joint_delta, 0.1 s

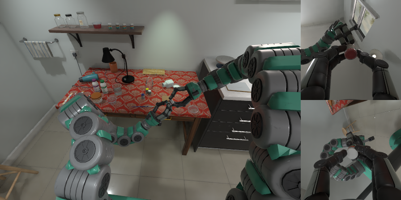R joints 19 11 -7 22 61 32 67, 558 -54 270, -17 84 -51, -22 -54 -81, 19, tips 0 -17 145, 12 17 146, -12 20 147. L joints -4 22 28 33 -112 -34 -108, 544 -25 248, 42 -65 63, 88 48 -9, 18, tips 0 19 145, 12 -17 146, -12 -15 146. Camera 33 9 738, 74 8 -67, 11 -99 0

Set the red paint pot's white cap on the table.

R499499502501500498490485t500529483i500482492m500477491 L500501500501502499504486t500472486i500522491m500519492
